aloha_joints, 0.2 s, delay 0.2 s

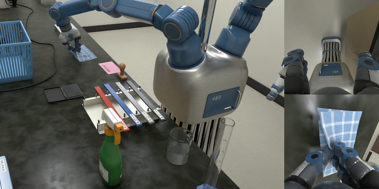R joints -22 -74 -131 32 -47 83 135, -496 -455 930, -1 34 -94, -2 94 34, 0, tips 0 -6 116, 16 8 120, -16 8 119. L joints -39 40 -15 98 -10 53 124, 447 -23 1096, 0 0 -100, 0 -100 0, 115, tips 0 72 116, 15 -71 117, -15 -71 117. Torso joints 266. Camera 899 -827 1523, -74 43 -52, 46 88 7
[-0.688, 0.692, -0.265, 1.707, -0.179, 0.929, 2.158, 1.00, 0.000, 0.072, 0.116, 0.015, -0.071, 0.117, -0.015, -0.071, 0.117, -0.392, -1.295, -2.289, 0.560, -0.820, 1.454, 2.357, 0.00, 0.000, -0.006, 0.116, 0.016, 0.008, 0.120, -0.016, 0.008, 0.119, 0.266]

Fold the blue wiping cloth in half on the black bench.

[-0.688, 0.692, -0.265, 1.707, -0.179, 0.929, 2.158, 1.00, 0.000, 0.072, 0.116, 0.015, -0.071, 0.117, -0.015, -0.071, 0.117, -0.392, -1.296, -2.289, 0.559, -0.820, 1.454, 2.357, 0.08, 0.000, -0.019, 0.117, 0.015, 0.015, 0.117, -0.015, 0.016, 0.118, 0.266]
